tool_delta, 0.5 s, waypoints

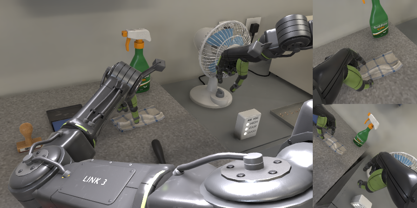R 211 380 741, -10 99 11, -65 -15 75, 16, tips 15 25 125, 15 69 125, 6 43 74, -10 41 66, -22 39 60. L -54 487 733, 24 95 19, 54 3 -84, 31, tips 15 -15 125, 15 -78 126, 6 -44 74, -10 -40 66, -21 -39 60. Camera 531, 2 52 85, 100 -4 0

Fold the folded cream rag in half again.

R500500500501500500501t500500500i500500500m500500500r500500500l500500500 L514495500495486562501t500501500i499500500m501500499r500500500l500500499
